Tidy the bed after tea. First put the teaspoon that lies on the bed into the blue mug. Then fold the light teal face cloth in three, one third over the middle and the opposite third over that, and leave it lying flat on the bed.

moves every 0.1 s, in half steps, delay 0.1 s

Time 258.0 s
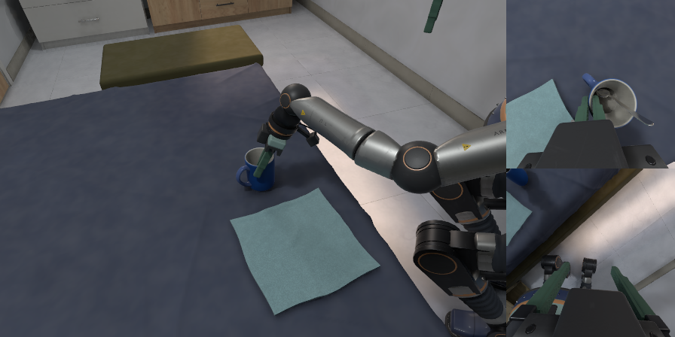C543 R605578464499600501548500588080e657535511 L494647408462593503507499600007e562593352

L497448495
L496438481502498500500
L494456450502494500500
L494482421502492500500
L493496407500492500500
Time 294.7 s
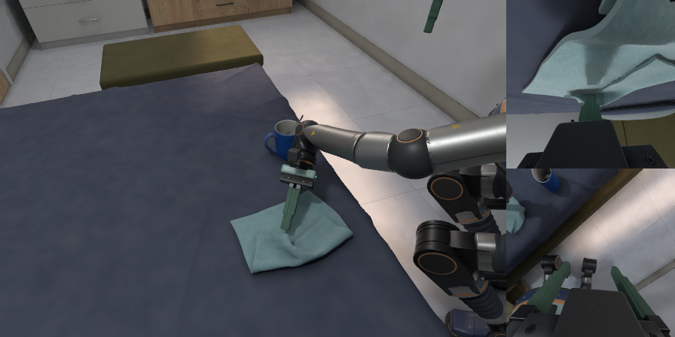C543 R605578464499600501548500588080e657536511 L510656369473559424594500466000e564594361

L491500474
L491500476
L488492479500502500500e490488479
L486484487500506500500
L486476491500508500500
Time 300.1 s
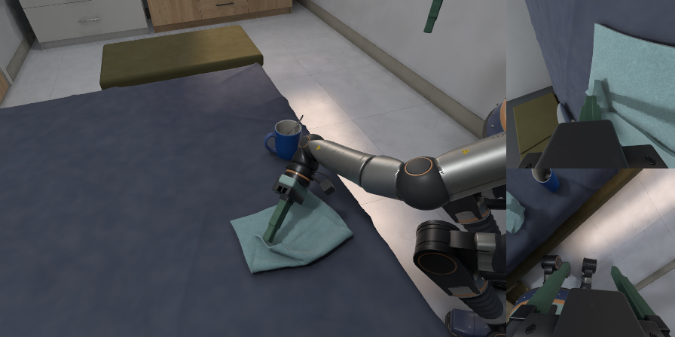C543 R605578464499600501548500588080e657536511 L499654360453555431544583535000e564596346

L504498501507508487500
L502500500516508481500
L502502500525508479500
L502502498530504482500
L501506496532498484500
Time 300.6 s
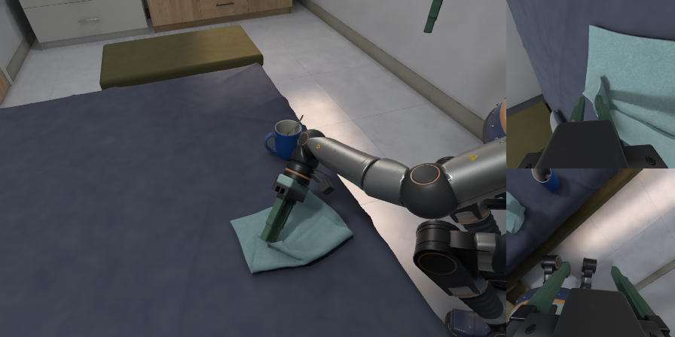C543 R605578464500600501548500588080e657536511 L499654360456568441556572541026e563594339

L499506496534494487500
L501506496534494487500
L501504496529496490500
L500504498520496492500e501486476
L500502500509498496500
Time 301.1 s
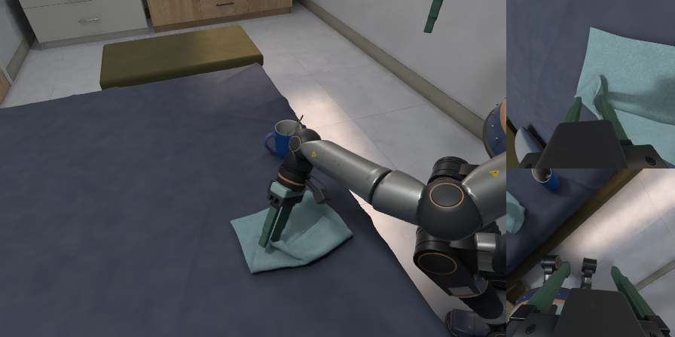C543 R605578464499600501548500588080e657536511 L500655359467587463561550561034e564592327

hold
hold
L500500498500500500500
L500500498500500500497
L498506498
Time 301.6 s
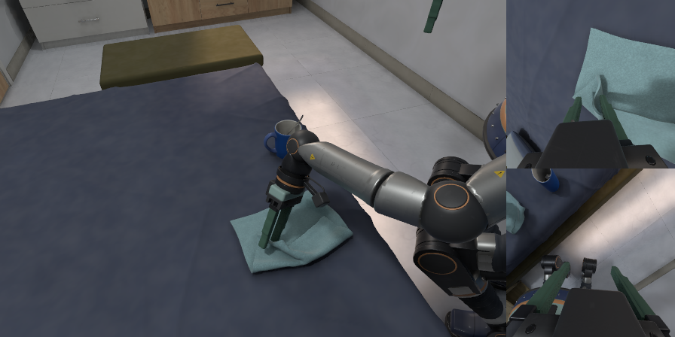C543 R605578464500600501548500588080e657535511 L500655359469589466562546564034e564590326

L495512497
L497510497
hold
hold
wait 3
L502502502500500500469
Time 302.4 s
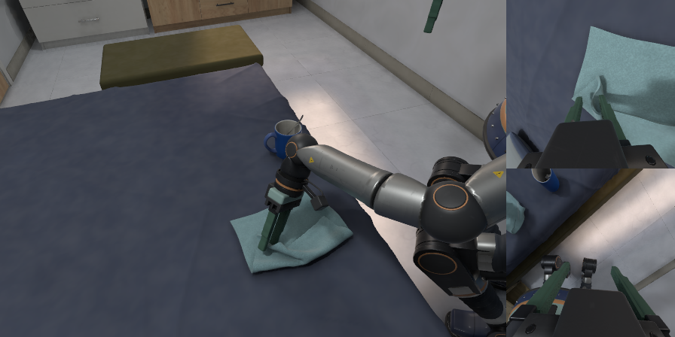C543 R605578464499600501548500588080e657535511 L499657358469589466562546564031e564591326

L503504505
hold
L502500500
hold
hold
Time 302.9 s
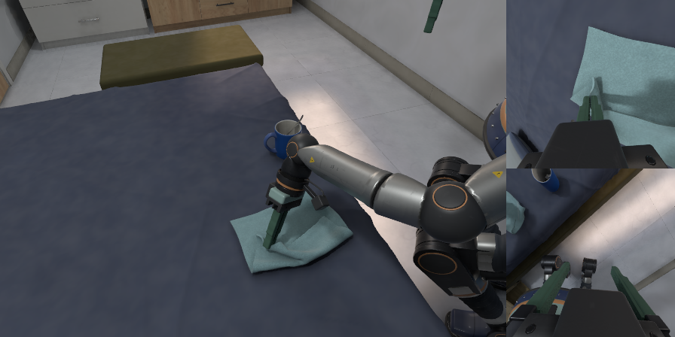C543 R605578464499600501548500588080e657535511 L500657359469589466562546564002e564591327

hold
L500500502502494502500
L498498502505484507500
L495498503506476511500
L493496503505470513500
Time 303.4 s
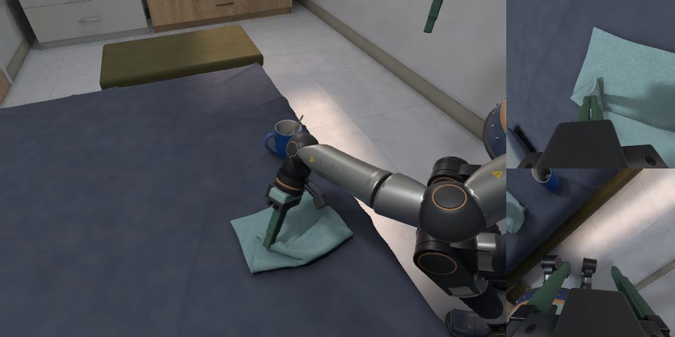C543 R605578464499600501548500588080e657535511 L499657359469589466557546568002e564591327

L493496503507466516500
L493496503507466516500
L495496503507466516500
L495496503507466516500
L494496501507466516500
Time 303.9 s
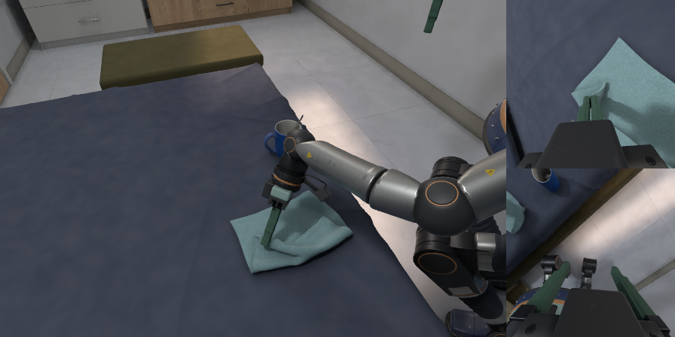C543 R605578464500600501548500588080e657535511 L498656360468586461527548584002e564593331

L493496503507466516500
L495496503507466516500
L495496503507468514500
L496496501506474511500
L498498502504480509500
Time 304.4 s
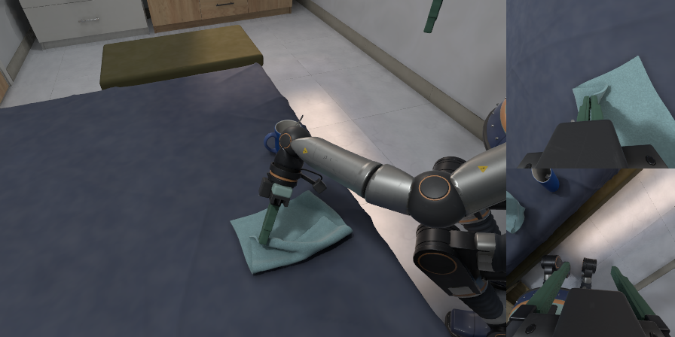C543 R605578464499600501548500588080e657535511 L496655361469584456490543590002e564595336

L498498500
L500500502500498502500
hold
L500500500
hold
L500500500502498500500
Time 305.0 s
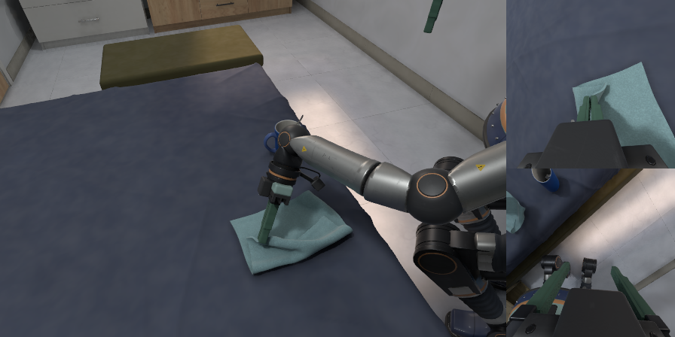C543 R605578464499600501548500588080e657535511 L496655361469584455483542589002e564595338

L497502503505492503500
L494504509507484508500
L493506513510476510500
L493506515512474511500
L493504513512480511500
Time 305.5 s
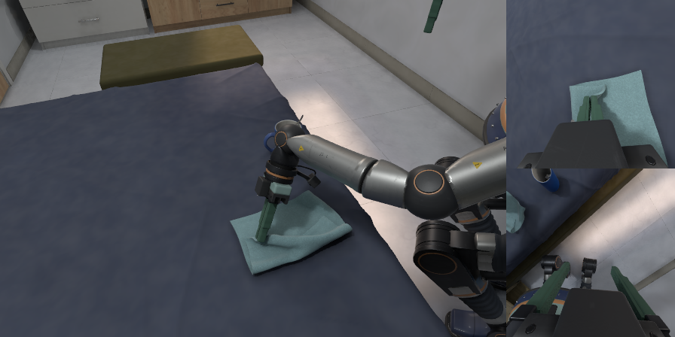C543 R605578464499600501548500588080e657535511 L495656363471585456468535588002e564595340

L494502507507486508500
L497502503503494503500
hold
hold
hold
L500500498500500500520
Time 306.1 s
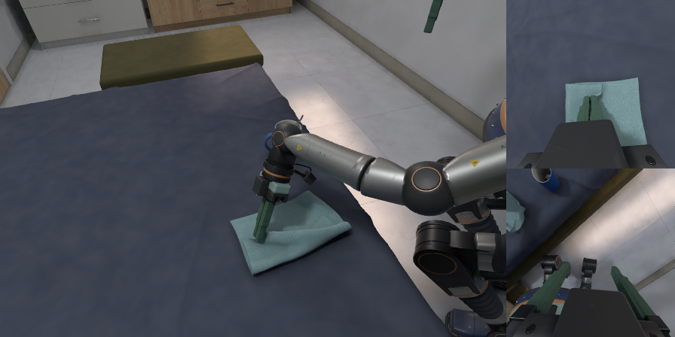C543 R605578464499600501548500588080e657535511 L494656364471586457460529587002e564596343

hold
hold
hold
hold
hold
L494496507
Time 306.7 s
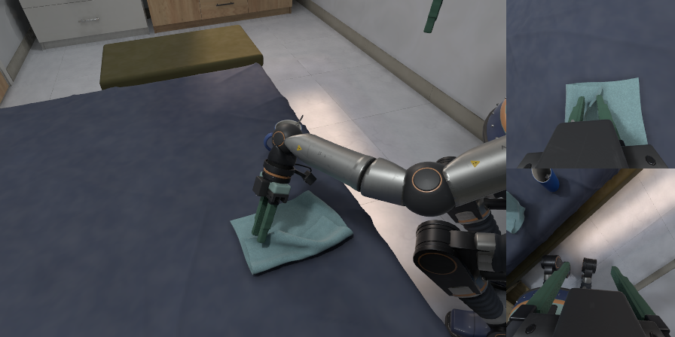C543 R605578464499600501548500588080e657535511 L494656364471586457460529587022e564596342

L489488512
L497466516
L513448515502498498500
L543450511509498496500e497492456
L571466501514496493500e508504432
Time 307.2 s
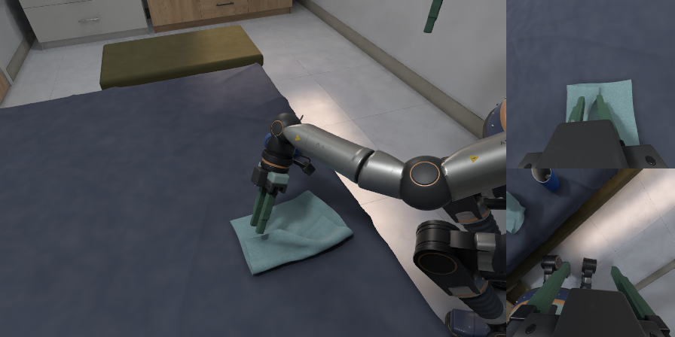C543 R605578464500600501548500588080e657535511 L493651367471586458460529587022e563594344

L589486496518496492500e518514424
L597498496523496489500
L597504496525494487500
L599502497523494487500
L599502497523494487500
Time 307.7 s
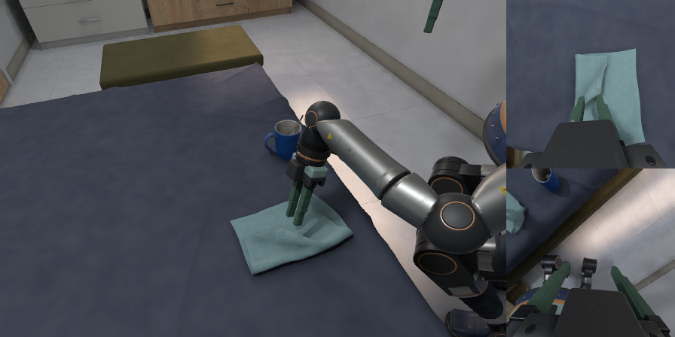C543 R605578464500600501548500588080e657536511 L514645367478593472459517590022e568597324

L595502496523496489500
L579502496521496490500
L555500500514496491500
L531502500
L512502501
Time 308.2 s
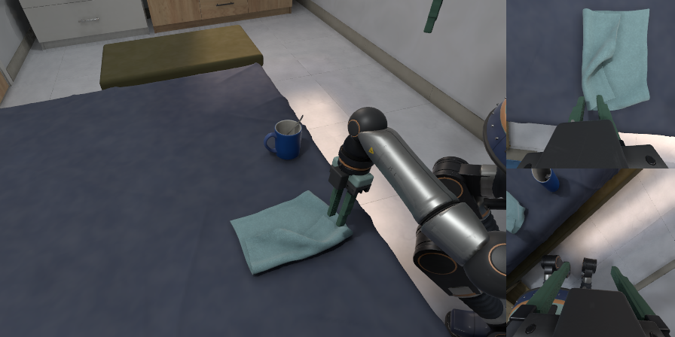C543 R605578464500600501548500588080e657536511 L538645367487599491456502590022e577599309

hold
hold
L500510502503498497534
L499520504506494493500
L498532508509490488500
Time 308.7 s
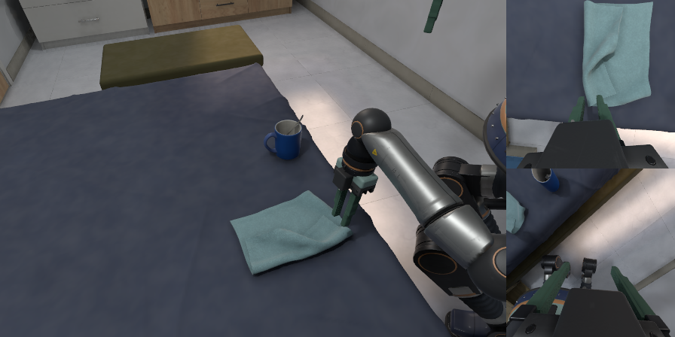C543 R605578464499600501548500588080e657535511 L540646367489599493456502590022e577599309

L497540512511490486500
L498538508508492490500
L499534504506494493500
L500532502
L500528502
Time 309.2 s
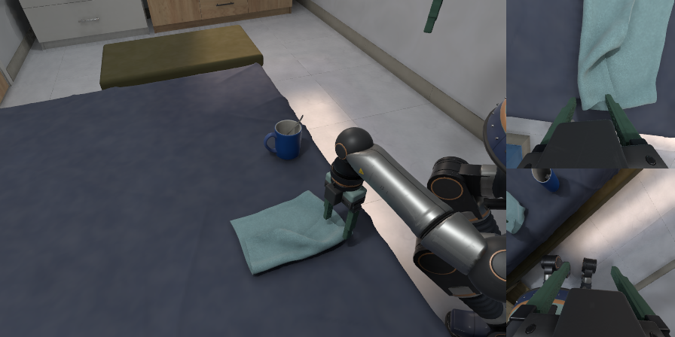C543 R605578464499600501548500588080e657535511 L539655369500600500449500586056e579602310

L500520500
L500514500
L500508500
hold
hold
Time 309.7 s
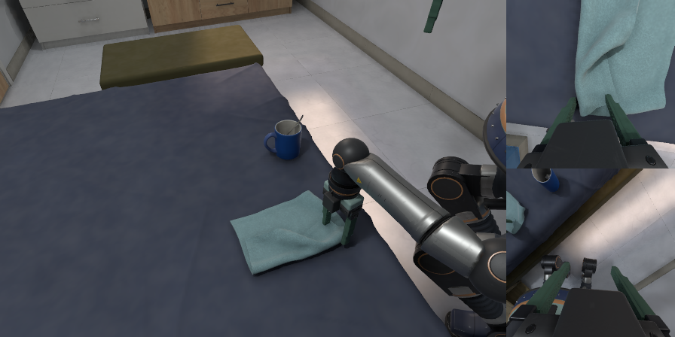C543 R605578464499600501548500588080e657535511 L539660369500600500449500586056e580604311

hold
L500500500500500500460
L500500500500500500460
L500500500500500500460
L500500500500500500460
L500500500500500500464
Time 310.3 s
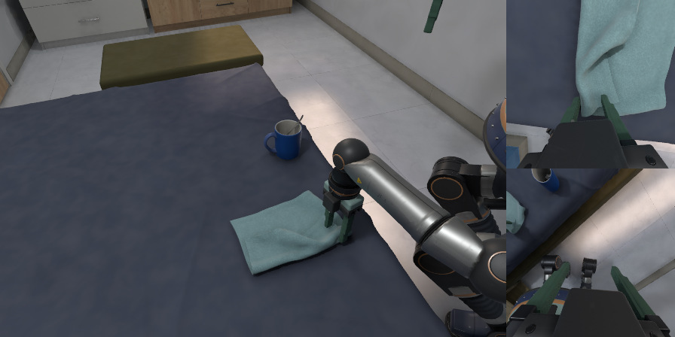C543 R605578464499600501548500588080e657535511 L539660369500600500449500586036e580604311

hold
hold
hold
hold
hold
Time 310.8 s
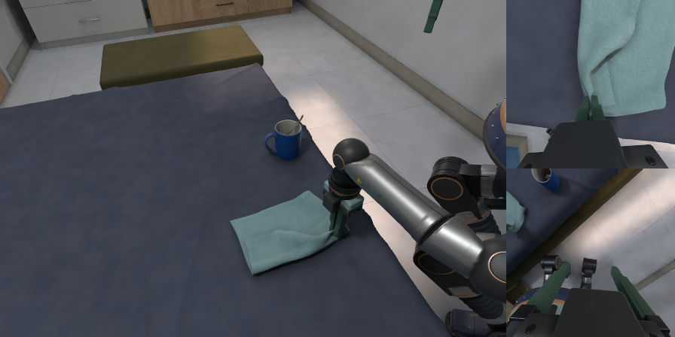C543 R605578464499600501548500588080e657535511 L539660369500600500449500586004e580604311

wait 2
L500492502
L499482504
L498472510
L499468514
L495468522500506500500
L494472527500510500500
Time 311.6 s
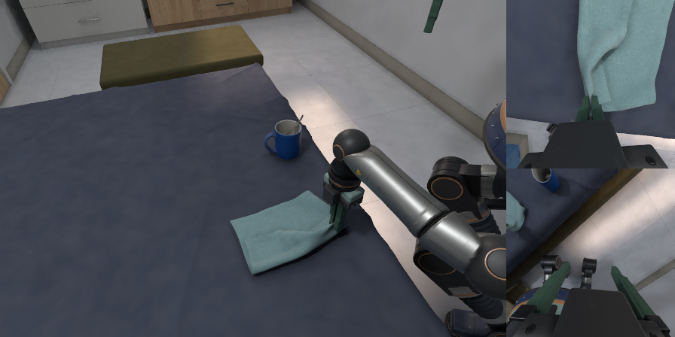C543 R605578464500600501548500588080e657535511 L539655371500600500449500586004e578603312

L491480531500512500500
L489486534500516500500
L488492536498518500500
L488494536500518500500
L490494529500516500500
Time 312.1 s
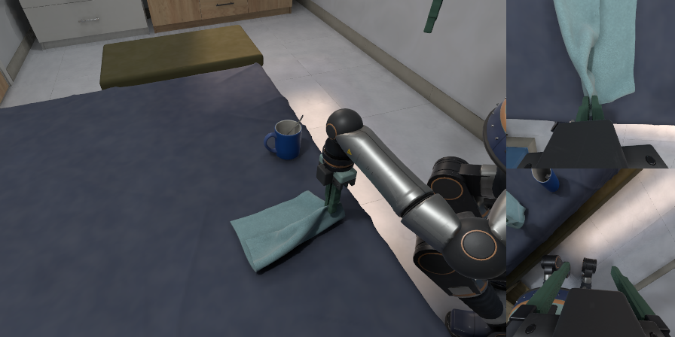C543 R605578464499600501548500588080e657535511 L536650380500600500460500592004e573603321

L491496521500510500500
L496498511500506500500
hold
hold
hold
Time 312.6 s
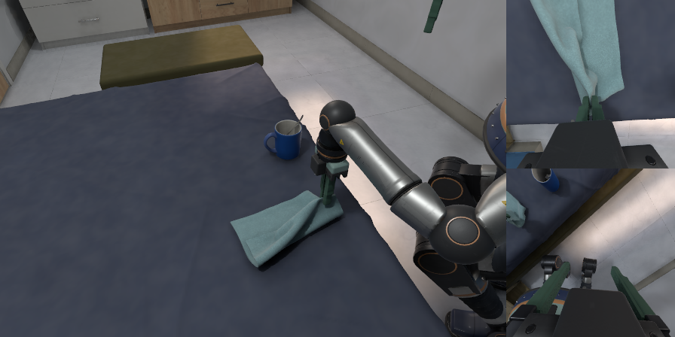C543 R605578464499600501548500588080e657535511 L535649384500600500468500595004e571603325

hold
L504506499
L509510496e503498488
L513516488
L512520482
L511522478
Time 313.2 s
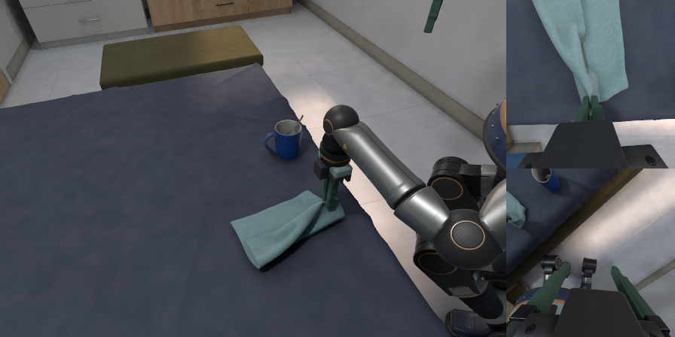C543 R605578464499600501548500588080e657536511 L537652383500600500468500595004e572603323

L509518475
L510516473
L510516473
L512516474
L512512474
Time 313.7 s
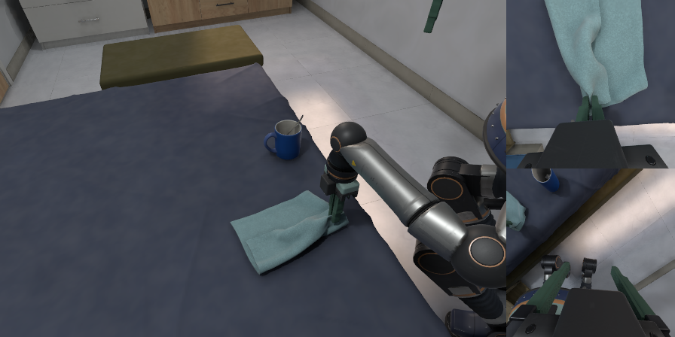C543 R605578464499600501548500588080e657536511 L539657376500600500468500595004e576603316

L509510477
L506506483
L504504493
hold
L500500500
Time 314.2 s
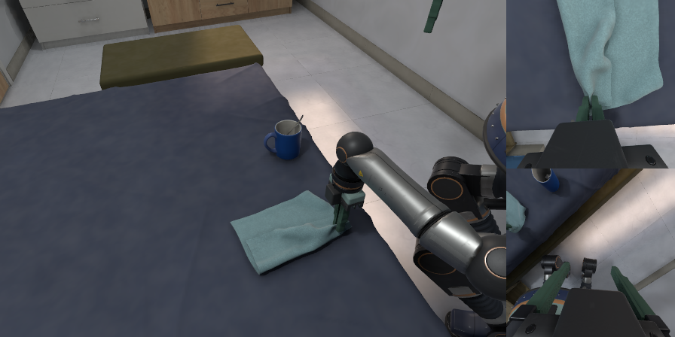C543 R605578464499600501548500588080e657536511 L541658372500600500468500595004e578602311

hold
L500500500500500500540
hold
hold
hold
hold
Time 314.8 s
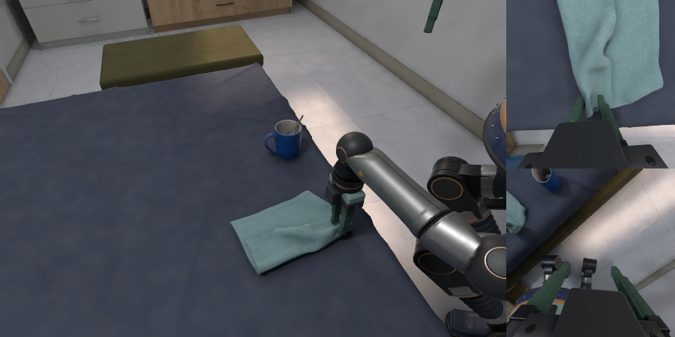C543 R605578464499600501548500588080e657536511 L541658372500600500468500595031e578602311

hold
hold
hold
L500498500500500500513
L500488498
L498476500500502500500
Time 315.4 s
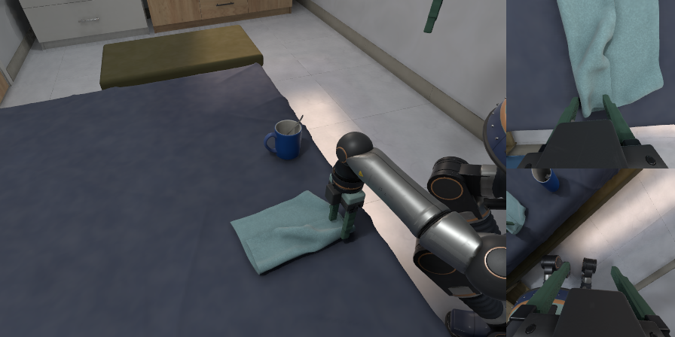C543 R605578464499600501548500588080e657536511 L541658372500600500468500595050e578602311

L497468505500510498500
L494464511499520496500
L492472519497530495500
L489484522497536493500
L489492522497536493500
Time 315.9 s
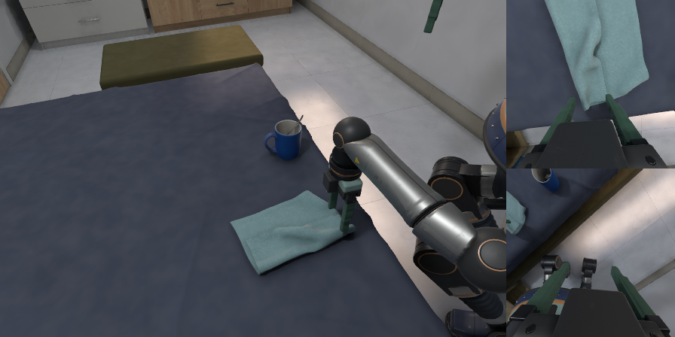C543 R605578464499600501548500588080e657536511 L540651374502600499481502598057e575600314

L489496524497536493500
L489496524497536493500
L487496524495538493500
L487496522495538495500
L487494522497536495500
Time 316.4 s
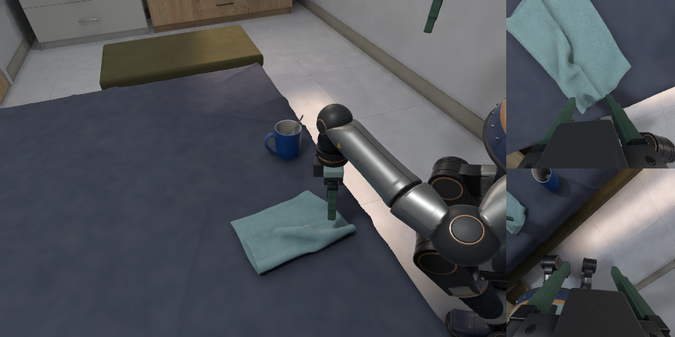C543 R605578464499600501548500588080e657535511 L537649380508600494516505599057e569599324

L489494522497536493500e481484533
L489496524497536493500e477472530
L487496524497538493500
L487494522497536493500
L487496522497536493500
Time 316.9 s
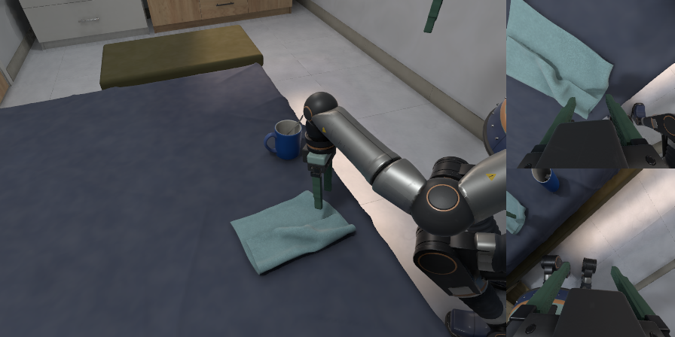C543 R605578464499600501548500588080e657535511 L534648386511599489546505588057e564594333

L487496522497536495500
L487496524497536495500
L487494524497538493500
L487496524497538493500
L487498524497536495500
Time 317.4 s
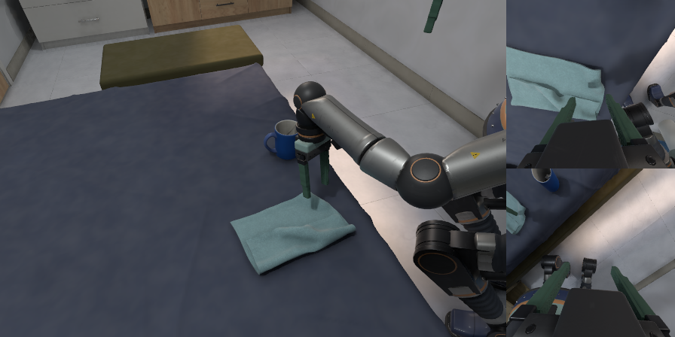C543 R605578464499600501548500588080e657535511 L530647393512598482577503564057e562591344

L484504527497534495500
L484514529497530495500
L486520526498518498500
L492520519
L496512509
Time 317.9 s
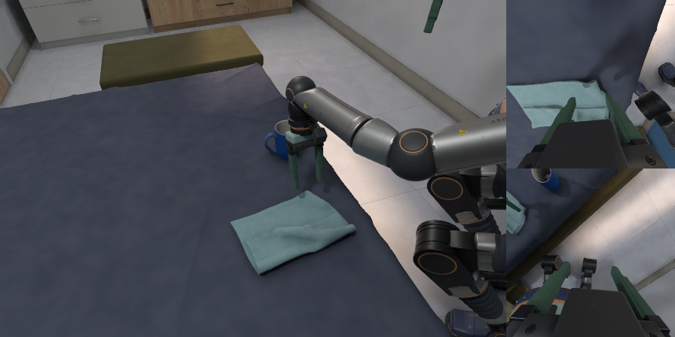C543 R605578464499600501548500588080e657535511 L526649400511596476591500541057e561589356

hold
hold
hold
L500506498
L500514498
L502522498
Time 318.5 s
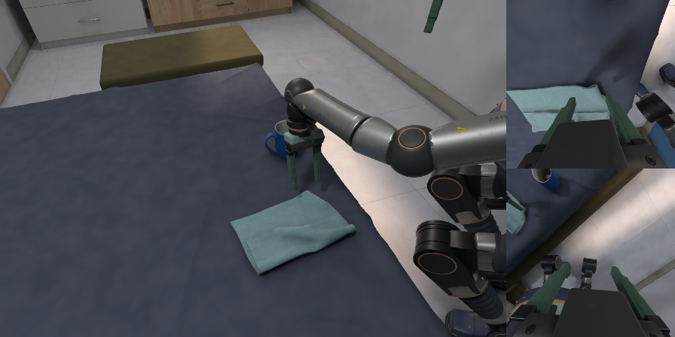C543 R605578464499600501548500588080e657535511 L526651401510597476591500541057e562589358

L502526498
L503526497
L503526497
L502522498
L500516498
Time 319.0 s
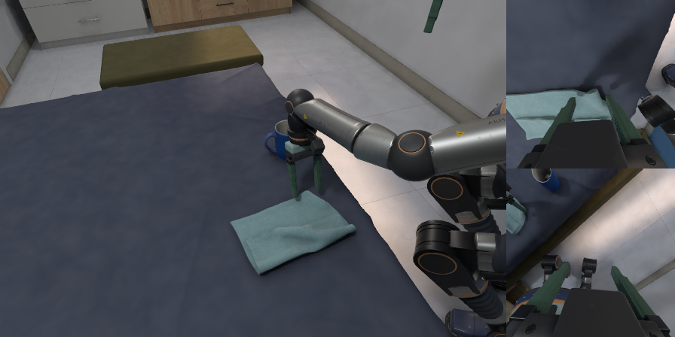C543 R605578464499600501548500588080e657535511 L526658400510597476591500541057e563592358

hold
hold
hold
L500500500500500500460
L500500500500500500460
L500500500500500500460
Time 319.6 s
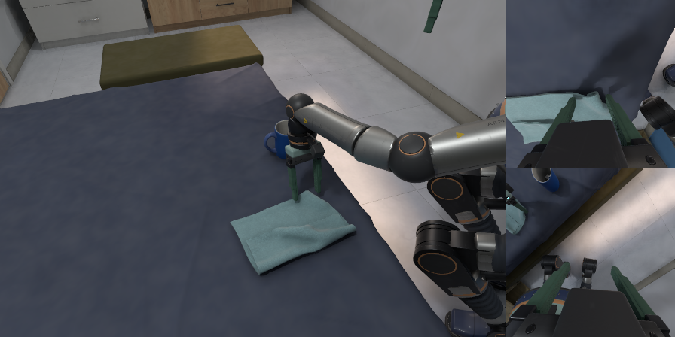C543 R605578464499600501548500588080e657535511 L526660400510597476591500541057e563593358

L500500500500500500460
L500500500500500500461
hold
hold
hold
